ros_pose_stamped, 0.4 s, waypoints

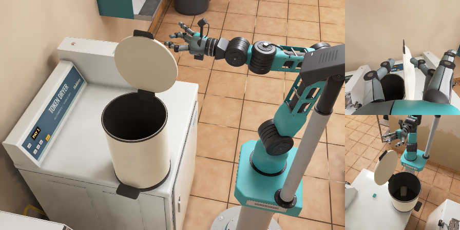R 442 25 607, 100 -9 -1, -9 -99 -9, 31, tips 0 -24 121, 19 83 111, 0 22 122, -19 83 111. Camera 186 970 1311, 18 -65 -74, -97 -24 -3
pose: {position: {x: 0.4420, y: 0.0249, z: 0.6068}, orientation: {x: 0.707, y: -0.065, z: 0.704, w: 0.001}}
gripper: {position: 0.0308}
thumb: {thumb_x: 0.0000, thumb_y: -0.0237, thumb_z: 0.1215}
index: {index_x: 0.0193, index_y: 0.0833, index_z: 0.1111}
middle: {middle_x: 0.0000, middle_y: 0.0219, middle_z: 0.1225}
ring: {ring_x: -0.0193, ring_y: 0.0832, ring_z: 0.1112}

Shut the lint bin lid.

pose: {position: {x: 0.4822, y: 0.0167, z: 0.6057}, orientation: {x: 0.706, y: -0.065, z: 0.705, w: 0.000}}
gripper: {position: 0.0219}
thumb: {thumb_x: 0.0000, thumb_y: -0.0209, thumb_z: 0.1209}
index: {index_x: 0.0193, index_y: 0.0855, index_z: 0.1082}
middle: {middle_x: 0.0000, middle_y: 0.0176, middle_z: 0.1219}
ring: {ring_x: -0.0193, ring_y: 0.0865, ring_z: 0.1079}
